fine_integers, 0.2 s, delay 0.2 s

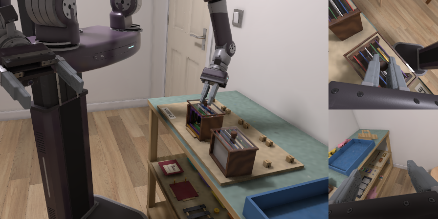R 289 -434 354, 90 -23 -38, -26 -97 -1, 94. L 423 165 149, -8 -62 -78, -100 8 3, 19. Base. Camera 667 -784 543, -37 83 -41, 91 42 4
28885,-43357,35425,24781,-3384,16695,9400,42317,16460,14891,17494,-18818,5739,1862,0,0,0

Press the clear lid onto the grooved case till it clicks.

28868,-43363,35422,24769,-3387,16711,9400,42336,16452,14504,17480,-18811,5689,0,-5,15,-7
